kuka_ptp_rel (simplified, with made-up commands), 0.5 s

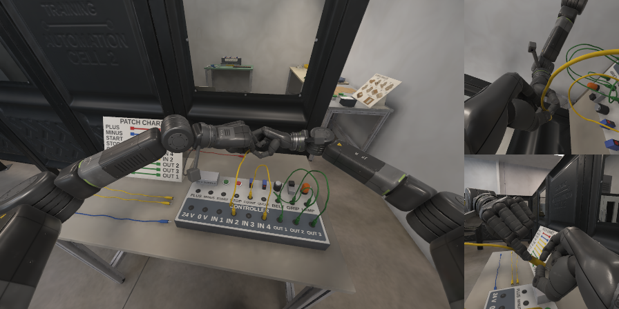R joints 75 44 -70 82 -27 47 141, 525 -59 1080, -24 80 -55, 58 57 58, 2, tips 17 34 107, 19 56 109, 7 45 63, -10 43 56, -22 42 51. L joints 82 34 -67 107 83 -37 -29, 497 -54 1104, 51 -44 -73, 11 88 -46, 0, tips 15 -37 125, 16 -54 126, 6 -43 71, -10 -40 63, -21 -39 57. Torso joints 281. Base. Head 0 34. Camera 106 -1 1385, 79 0 -61, 0 -100 0

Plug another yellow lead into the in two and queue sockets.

R: PTP_REL {A1 -2.11, A2 0.82, A3 1.63, A4 1.43, A5 1.33, A6 -2.27, A7 -1.56}
R: GRIP(4.2)
R: SET_thumb({thumb_x -2.0, thumb_y -19.5, thumb_z 11.0})
R: SET_index({index_x -3.3, index_y 17.1, index_z 9.9})
L: SET_middle({middle_x 0.0, middle_y -0.1, middle_z -4.4})
L: SET_ring({ring_x 0.2, ring_y 0.2, ring_z -3.9})
L: SET_little({little_x 0.0, little_y -0.1, little_z -3.3})
